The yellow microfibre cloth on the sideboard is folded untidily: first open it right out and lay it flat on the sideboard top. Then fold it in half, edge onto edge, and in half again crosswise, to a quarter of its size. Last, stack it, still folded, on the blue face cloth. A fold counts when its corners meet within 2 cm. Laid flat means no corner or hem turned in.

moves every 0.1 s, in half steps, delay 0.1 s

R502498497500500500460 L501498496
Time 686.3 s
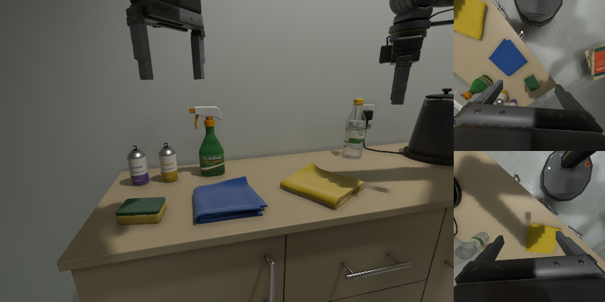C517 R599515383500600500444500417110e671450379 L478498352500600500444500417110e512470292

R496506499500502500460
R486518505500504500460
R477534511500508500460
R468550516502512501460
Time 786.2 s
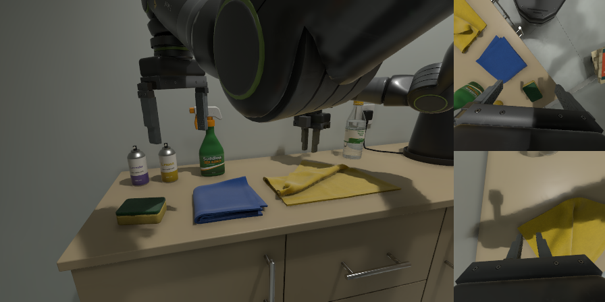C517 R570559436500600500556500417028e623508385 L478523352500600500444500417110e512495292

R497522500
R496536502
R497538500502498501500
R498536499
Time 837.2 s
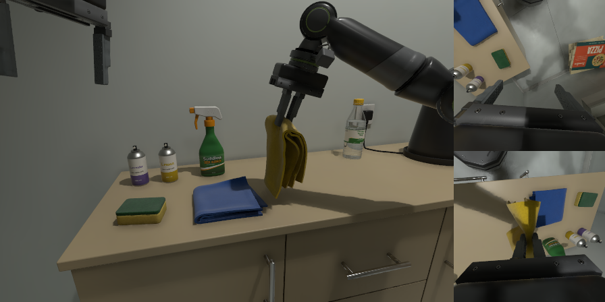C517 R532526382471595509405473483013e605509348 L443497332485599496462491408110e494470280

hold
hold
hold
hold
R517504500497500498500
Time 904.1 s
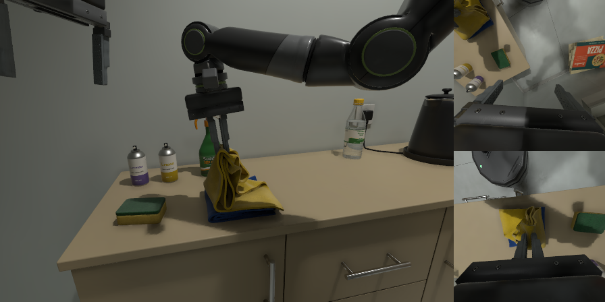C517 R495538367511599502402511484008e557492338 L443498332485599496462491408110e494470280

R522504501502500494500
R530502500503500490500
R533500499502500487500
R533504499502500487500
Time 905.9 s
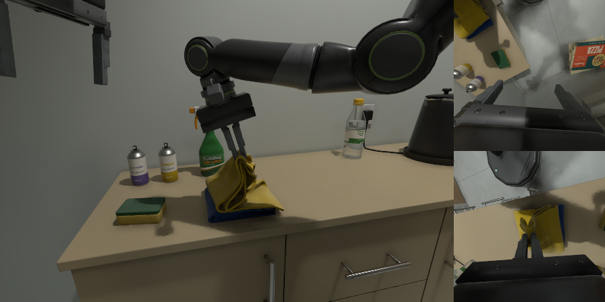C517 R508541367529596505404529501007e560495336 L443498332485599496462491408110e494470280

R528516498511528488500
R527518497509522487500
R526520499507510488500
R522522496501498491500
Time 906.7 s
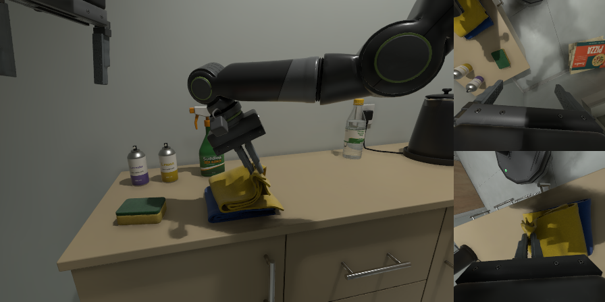C517 R516550367544590508410543507006e560496335 L443498332485599496462491408110e494470280

R502498497
hold
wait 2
R490486497492490507500
R476474495488478513500
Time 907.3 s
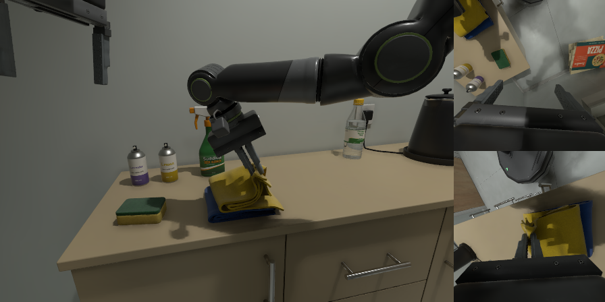C517 R515550367543590508410543506006e560496335 L443498332485599496462491408110e494470280

R470466493487474518500
R467460491487476521500
R461458492492484521500
R456462493495494521500
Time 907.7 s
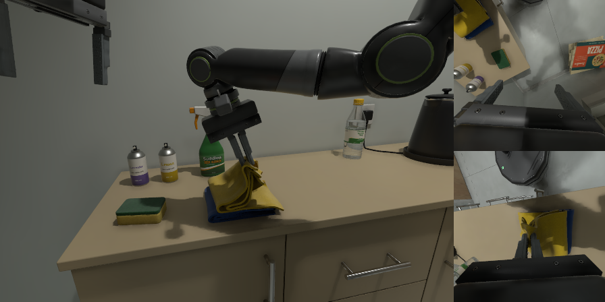C517 R508542366528596505405529486006e560496334 L443498332485599496462491408110e494470280

R451468492495500524500
R453474493496500522500
R458484494497500518500
R463496493497500510500
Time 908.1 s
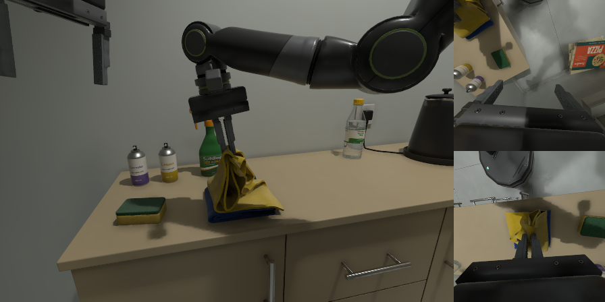C517 R497536364513599503402513484006e557493335 L443498332485599496462491408110e494470280

R475504494498500506500
R485506494
R497510498
R508510499
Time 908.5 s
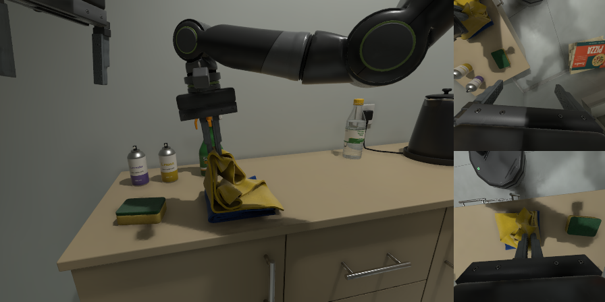C517 R492537363509600501402509484006e555492336 L443498332485599496462491408110e494470280

R523508499501500498500
R532504501502500494500
R536504501503500490500
R539504504502500487500
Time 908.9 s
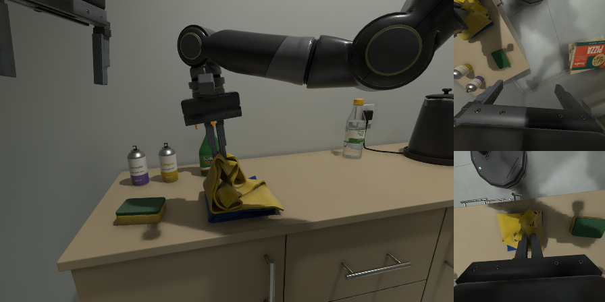C517 R497539364513599502402513484006e558494335 L443497332485599496462491408110e494470280

R538506503502500487500
R535508503502500487500
R532510501503500485500
R530512500503500482500
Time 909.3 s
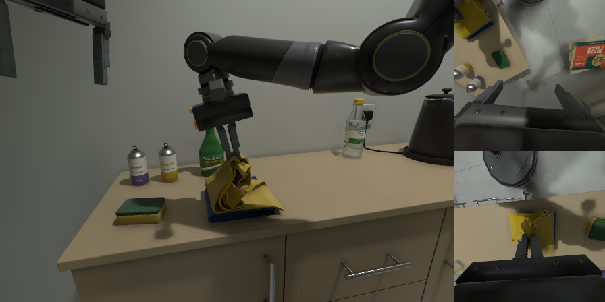C517 R504541365523597504404523485006e560495334 L443498332485599496462491408110e494470280

R528516498503500482500
R527520500503500485500
R524522500502498487500
R524524500503498485500
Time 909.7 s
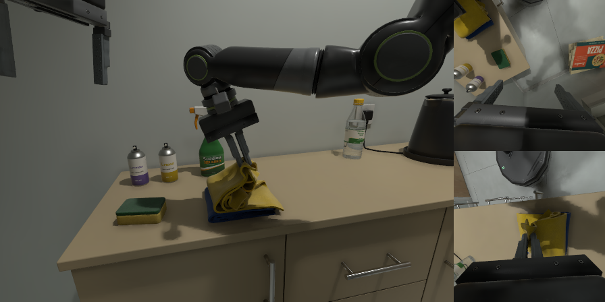C517 R510545365534594506407535485006e560495334 L443498332485599496462491408110e494470280

R521524498503500485500
R517522497502500487500
R510512500
hold
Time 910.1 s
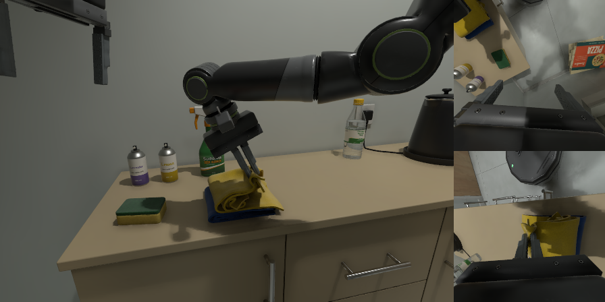C517 R514551365544590508411544485006e558495334 L443498332485599496462491408110e494470280

R504498498
hold
hold
hold
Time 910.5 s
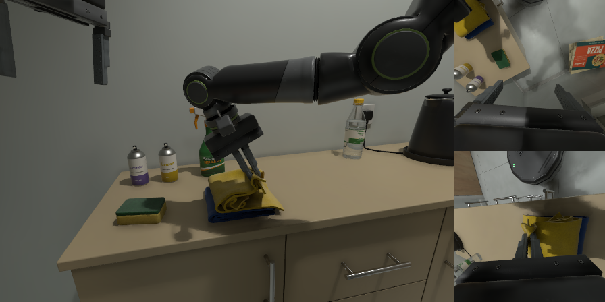C517 R514551365543590508411544486006e559495334 L443497332485599496462491408110e494470280

R490480497499500512500
R477462498496500522500
R468454496494500528500
R462456495495500531500
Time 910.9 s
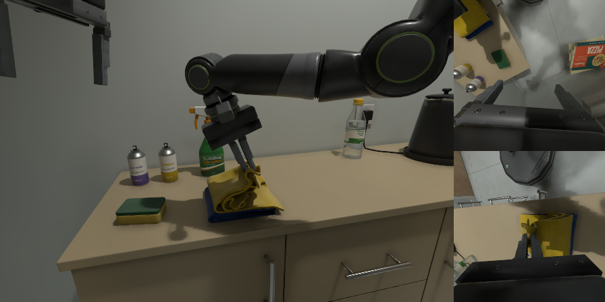C517 R509544365530595505406531485006e560496334 L443498332485599496462491408110e494470280

R452460495495500531500
R445466494495500531500
R439474492495500531500
R435484490495500531500
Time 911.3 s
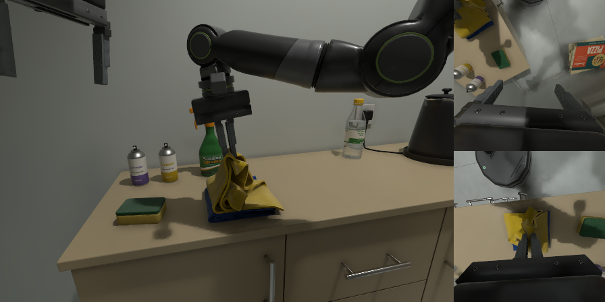C517 R497537364507600501402507484006e560495335 L443498332485599496462491408110e494470280

R434494489494500532507
R431504489494500532500
R433516491495500531500
R435526490496502529500
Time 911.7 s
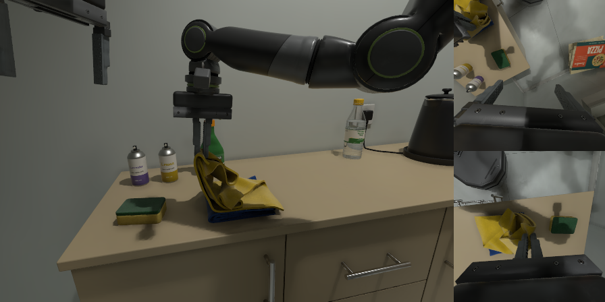C517 R481538362484599497403484484006e558494336 L443497332485599496462491408110e494470280

R441532489496502526500
R444536489497500525500
R450540491498498523500
R458542494497500520500
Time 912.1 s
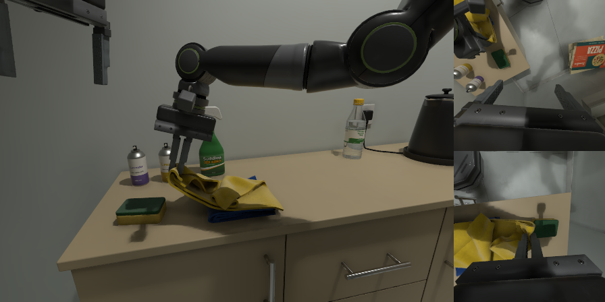C517 R468547360467594494407466485006e555492337 L443498332485599496462491408110e494470280

R466542495498500516500
R475538494499500512500
R489522495
hold
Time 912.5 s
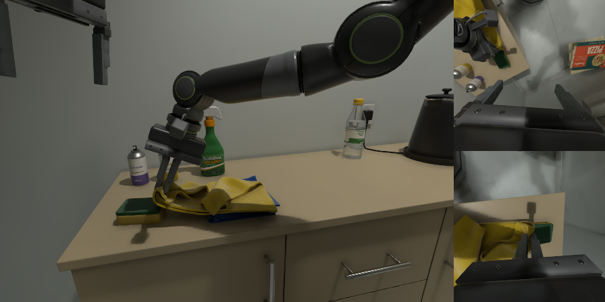C517 R462555359459591493410459486006e552489338 L443498332485599496462491408110e494470280

hold
hold
hold
R504498498499500502500
hold
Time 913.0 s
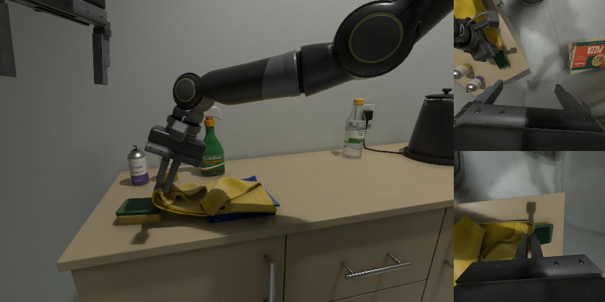C517 R462554359459591493410459486006e553489338 L443498332485599496462491408110e494470280

hold
R504496498
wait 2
R518492496507500488500
R531484495513500475500
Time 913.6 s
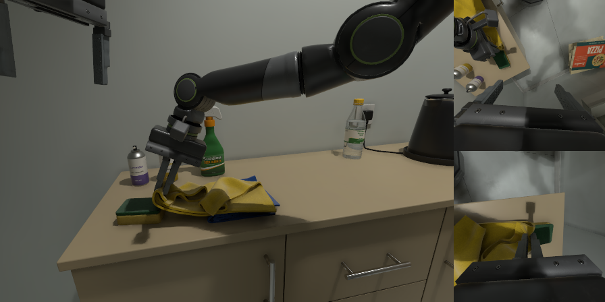C517 R463554359460591493410460486006e553489337 L443498332485599496462491408110e494470280

R540480497516500472500
R546480499514500471500
R543488499515502469500
R536492501514504471500
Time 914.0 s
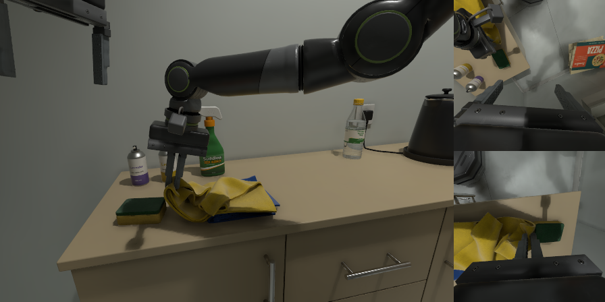C517 R471551359480598504403481483006e551489333 L443498331485599496462491408110e494470280

R523494499509502481500
hold
hold
hold
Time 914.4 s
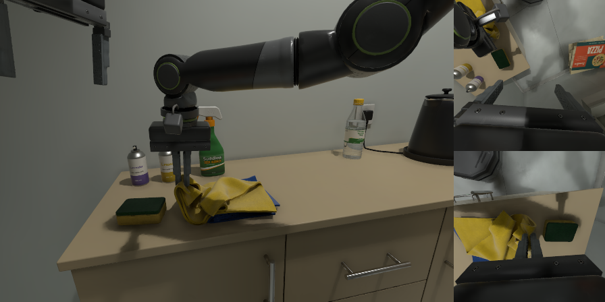C517 R474551359491599509402493483006e550488332 L443498332485599496462491408110e494470280

hold
hold
R502496501
hold
hold
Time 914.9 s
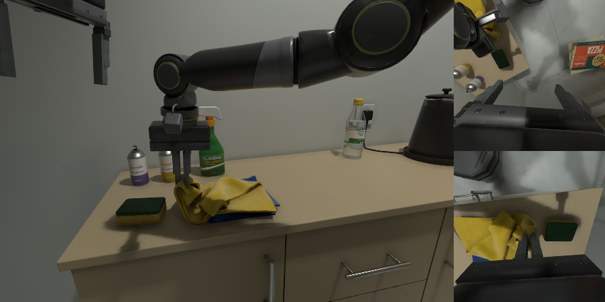C517 R474550359491599509402493483006e550487333 L443498332485599496462491408110e494470280

hold
R504502498 L504502498
R502516497e491508506 L504516498e496510502
R502532497e491524506 L501532498e495526504
R504540498e492532507 L501542498e496534502
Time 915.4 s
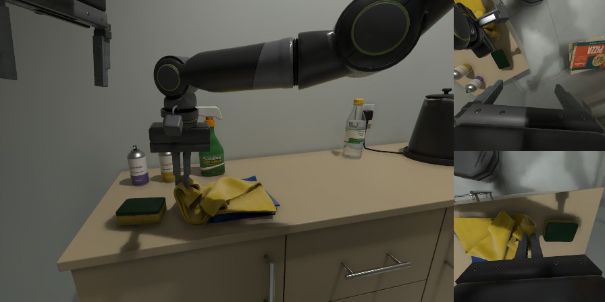C517 R474553359491599509402493483006e549491333 L443501331485599496462491408110e494474280

R503538500e492528507 L501538498e496532502
R503532500e492528507 L504532498e496530502
R504516498e494520505 L504516498e495516504
Re494504505
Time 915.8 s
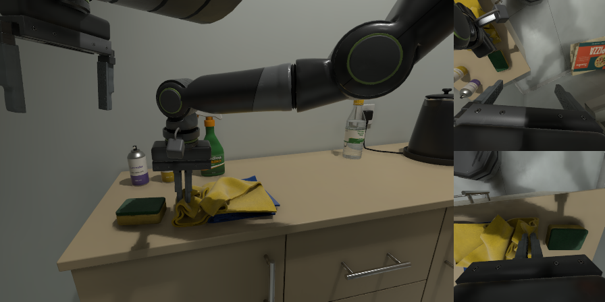C517 R474562359491599509402493483006e550498333 L443509331485599496462491408110e494482280

R504496498
hold
hold
R498506503504502495500
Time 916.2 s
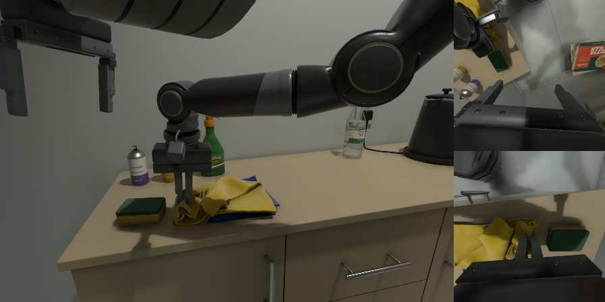C517 R474561359491599509402493483006e550498333 L443509331485599496462491408110e494482280

R493514502506502492500
R492516501505500494500
R492512497505500496500
R495508496
